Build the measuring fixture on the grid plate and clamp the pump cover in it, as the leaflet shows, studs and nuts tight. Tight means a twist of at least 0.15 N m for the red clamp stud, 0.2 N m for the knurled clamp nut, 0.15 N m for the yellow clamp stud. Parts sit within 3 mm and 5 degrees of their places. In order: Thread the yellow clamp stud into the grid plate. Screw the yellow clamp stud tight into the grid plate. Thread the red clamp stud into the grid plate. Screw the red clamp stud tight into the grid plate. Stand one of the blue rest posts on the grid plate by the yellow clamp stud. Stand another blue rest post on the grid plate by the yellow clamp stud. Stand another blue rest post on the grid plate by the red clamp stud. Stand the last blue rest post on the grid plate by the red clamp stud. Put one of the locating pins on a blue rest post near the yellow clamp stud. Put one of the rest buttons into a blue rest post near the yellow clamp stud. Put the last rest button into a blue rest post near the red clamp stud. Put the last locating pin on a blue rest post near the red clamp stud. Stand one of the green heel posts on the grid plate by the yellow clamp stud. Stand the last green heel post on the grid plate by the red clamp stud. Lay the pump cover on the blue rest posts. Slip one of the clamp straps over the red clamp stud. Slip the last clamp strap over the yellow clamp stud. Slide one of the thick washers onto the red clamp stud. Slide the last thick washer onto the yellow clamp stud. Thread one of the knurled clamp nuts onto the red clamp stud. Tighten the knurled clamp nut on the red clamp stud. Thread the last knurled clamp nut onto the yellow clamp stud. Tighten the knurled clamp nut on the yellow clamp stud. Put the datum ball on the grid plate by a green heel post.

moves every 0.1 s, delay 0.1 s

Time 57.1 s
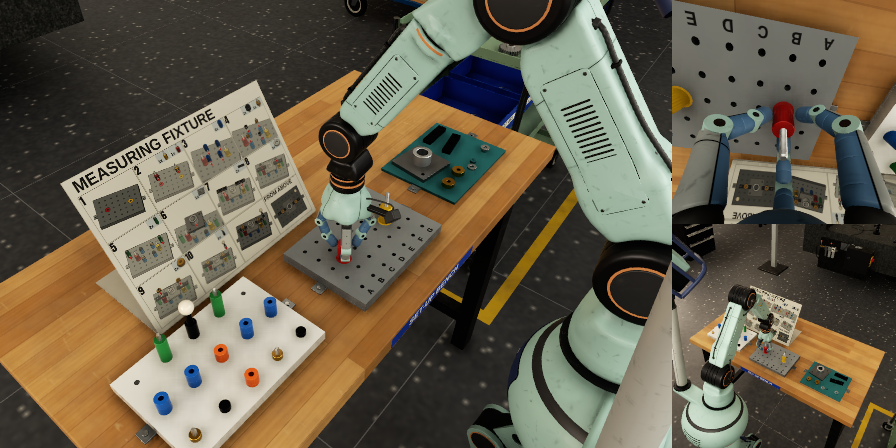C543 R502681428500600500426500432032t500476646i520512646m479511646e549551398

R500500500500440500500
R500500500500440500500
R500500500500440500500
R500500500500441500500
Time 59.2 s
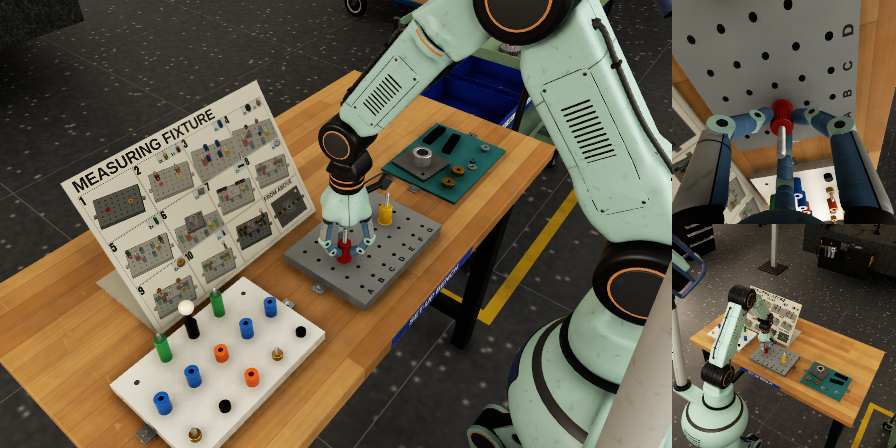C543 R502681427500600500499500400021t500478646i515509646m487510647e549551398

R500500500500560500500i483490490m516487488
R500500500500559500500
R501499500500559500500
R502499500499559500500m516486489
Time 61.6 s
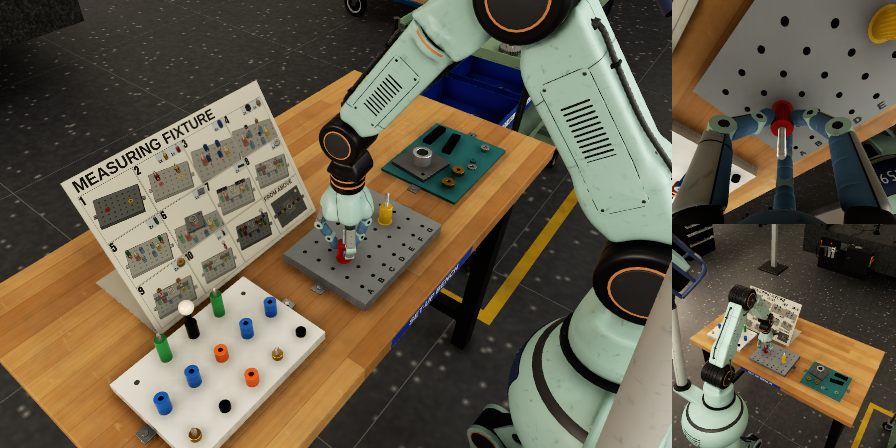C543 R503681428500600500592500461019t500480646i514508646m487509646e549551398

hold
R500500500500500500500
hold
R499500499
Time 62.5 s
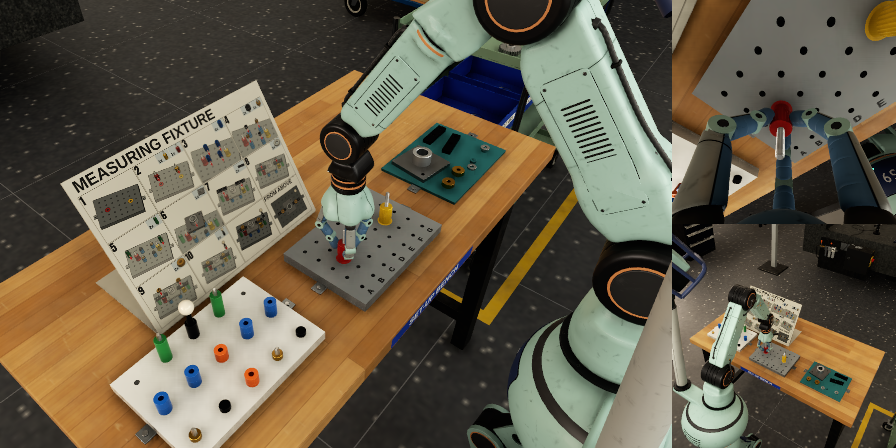C543 R503681428500600501592500460018t500479646i513508645m486508646e549551398

R499500500500498500500i486492492m516486489
R498500499500492500500t500507498i493496497m507492496
R497499498499484500500t500499500i501500500m500500501
R497499498499468500500t500497500i502501500m498501500
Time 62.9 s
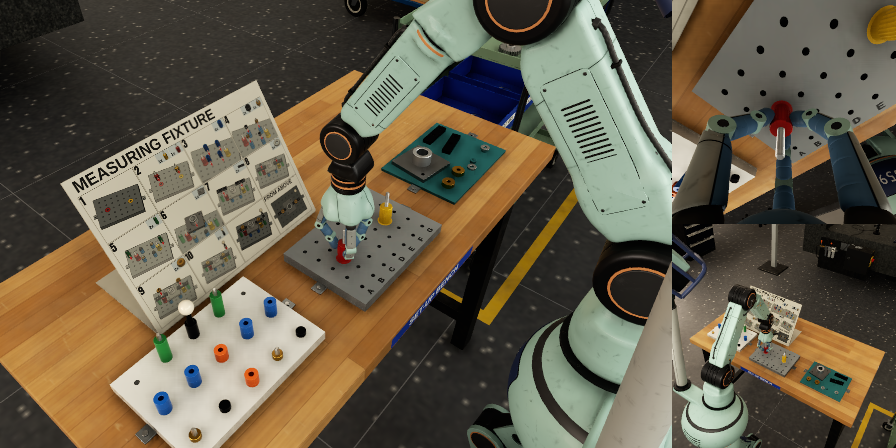C543 R503681428500600501594500465019t500479646i513509646m486508646e549551398

R498500499500452500500t500496499i502500499m497502499
R499500500500444500500t500497500
R499500500500443500500t500501500m498501500
R499500500500445500500i499497499
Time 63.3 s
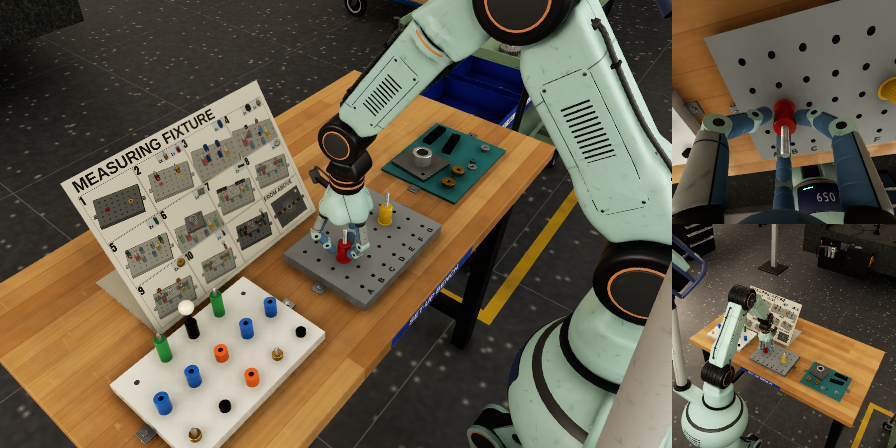C543 R502681427500600500593500536027t500475646i517512646m483510646e548551398

R500500499500445500500i499497499
R500500499499445500500i498496499
R500500500499444500500
R500500500500445500500
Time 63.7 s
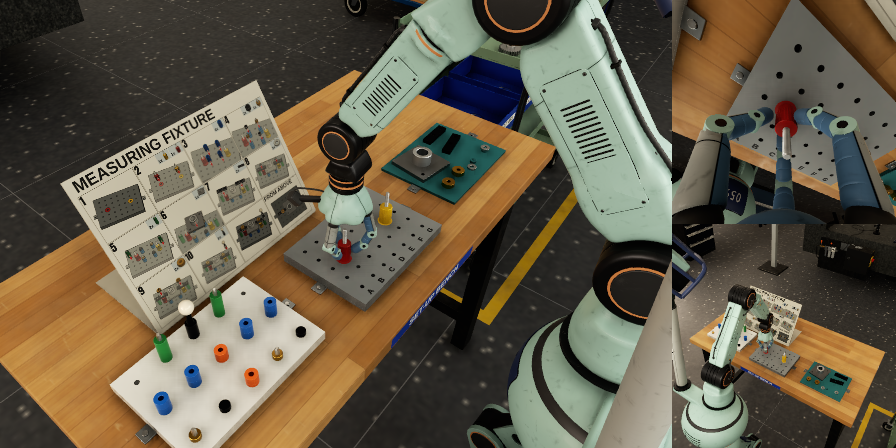C543 R502681427500600500545500589026t500477646i518511646m482510646e548551398

R500500500500444500500
R500500500500445500500i497498498
R500500500500445500500m502500499
R500500500500445500500
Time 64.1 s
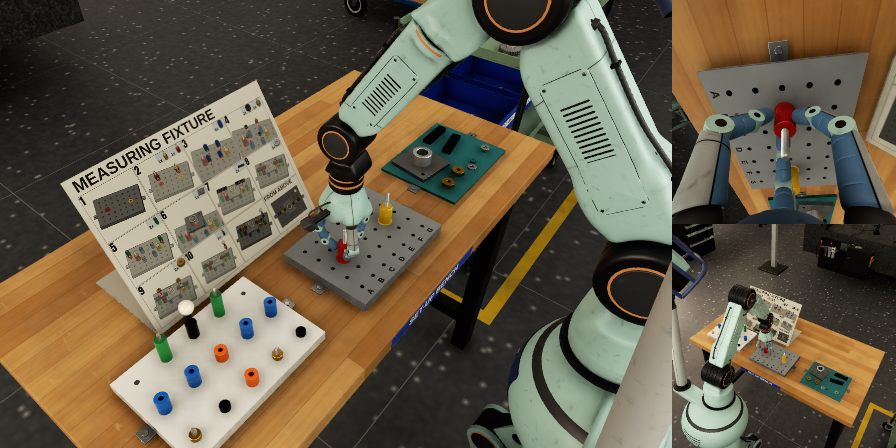C543 R502681427500600500464500593026t500478646i516510646m481510646e549551398

R500500500500445500500
R500500500500445500500m503500499
R500500499500444500500i499499500
R500500499500444500500
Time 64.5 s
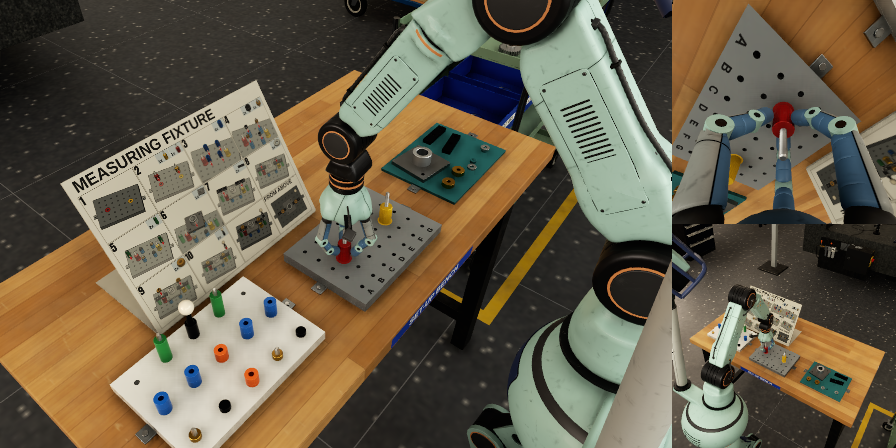C543 R502681428500600500407500537025t500478646i515509645m482510646e549551398

R500500500500445500500
R500500500500444500500i501501500
R500500500500445500500i501501501
R500500500500445500500m502499500
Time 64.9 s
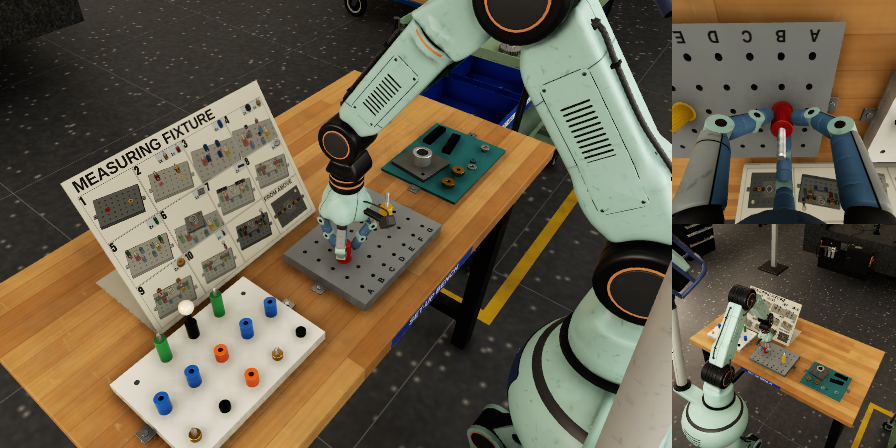C543 R502681427500600500411499455024t500478646i515509645m483510646e549551398

R500500500501444500500m501499500
R500500500501445500500m499500500
R500500500500444500500m499500500
R500500500500444500500
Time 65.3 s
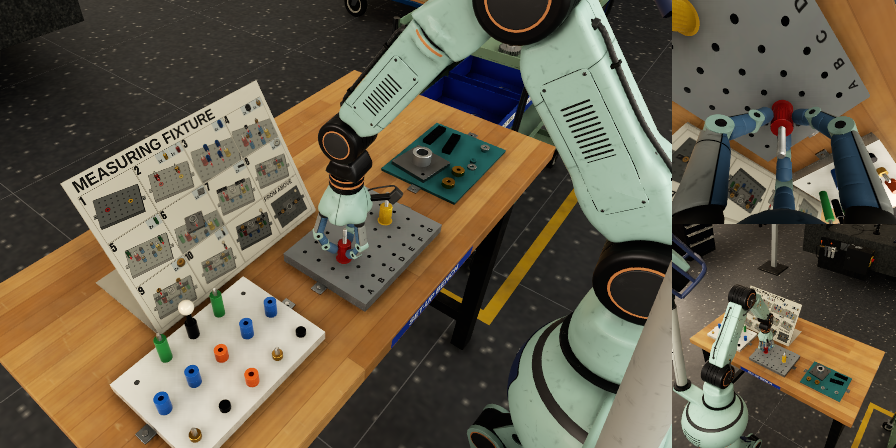C543 R502681428500600500482500402024t500477646i516510646m483510646e549551398

R500500500500444500500
R500500500500446500500
R500500500500448500500i500499499
R500500501500468500500
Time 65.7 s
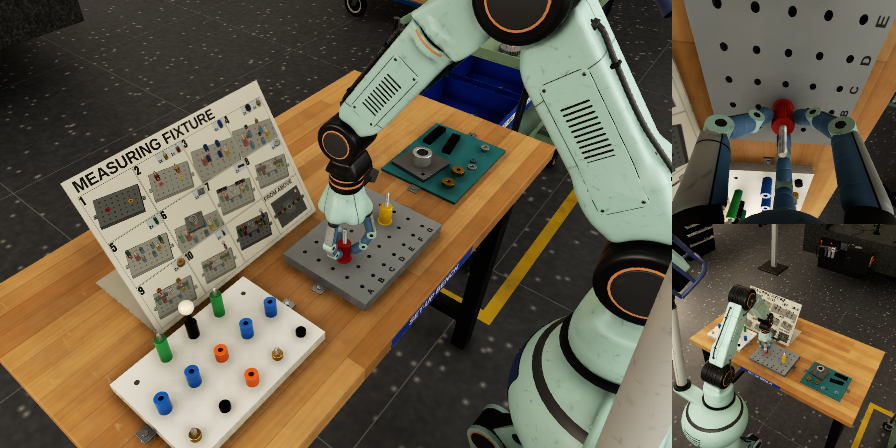C543 R502681427500600500553500415025t500477646i516511646m483510646e549551398

R500500501500488500500i499498499
R500500500
hold
Rt500504501i502500501m502499501
hold
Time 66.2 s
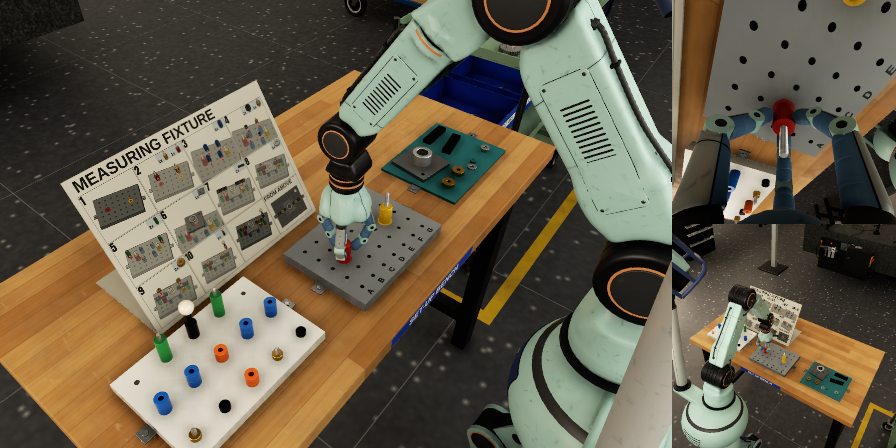C543 R502681427500600500575500434025t500478646i517511646m483510646e549551398

Rt500504501m503498501
Rt500500499m504498500
R501501500501501500500m505497500
R501501500501507500500t500505498i497498499m503498498
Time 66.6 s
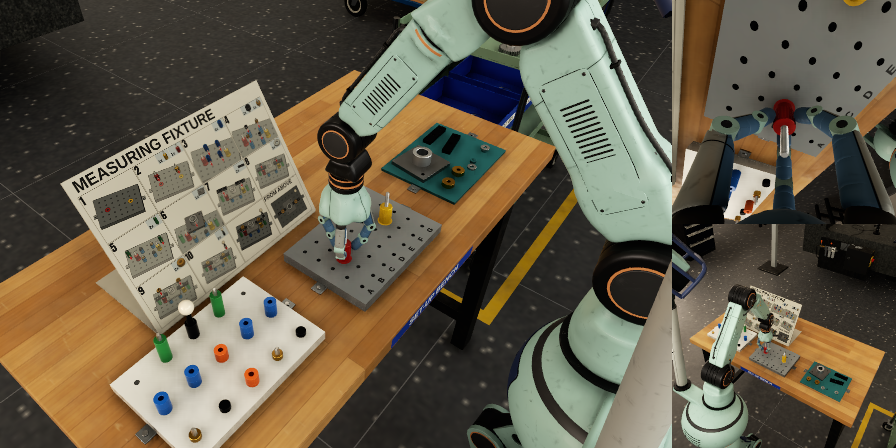C543 R502681428500600500575500433023t500480647i518511647m485508647e549551398

R500500500500516500500t500510497i492495496m507496495
R500500501500532500500t500513496i488493494m511493493
R500500501500547500500t500514494i486492493m514491492
R501500500500555500500t500514494i486491493m515490491
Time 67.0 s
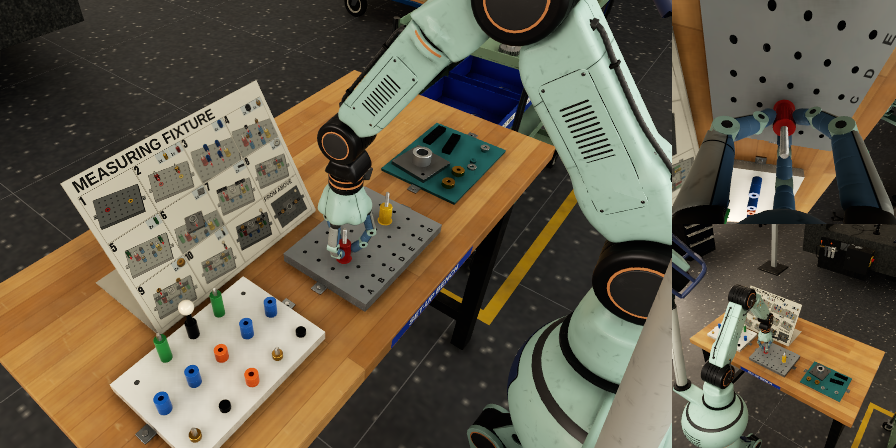C543 R502681428500600500538500407019t500482647i516510646m487508646e548551398

R501500499500556500500t500515493i484489491m517489489
R501500499500556500500t500516492m518488488
R501500499499555500500m518489489
R501500499499555500500
